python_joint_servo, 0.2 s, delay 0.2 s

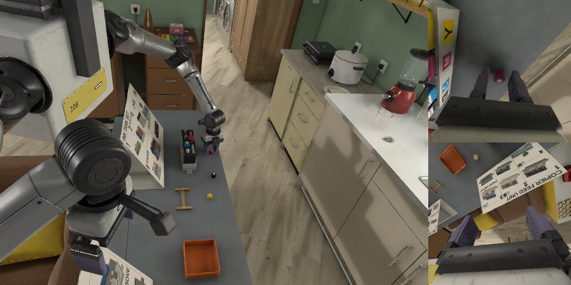R joints 43 75 -20 131 -83 115 -129, 345 -386 1361, 0 0 -100, 0 -100 0, 94. L joints 40 61 -88 82 67 -47 -23, 387 454 884, 0 0 -100, 81 59 0, 38. Torso joints 753. Base. Camera 522 -633 1791, -9 78 -62, 98 19 10
right.servo_j([0.753, 1.304, -0.352, 2.284, -1.442, 2.013, -2.256])
right.gripper.move(0.094)
left.servo_j([0.696, 1.059, -1.531, 1.439, 1.165, -0.815, -0.408])
left.gripper.move(0.038)
torso.move(0.753)
base.move(0.000, 0.000, 0.000)

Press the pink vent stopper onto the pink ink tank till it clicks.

left.servo_j([0.694, 1.039, -1.546, 1.406, 1.169, -0.795, -0.415])
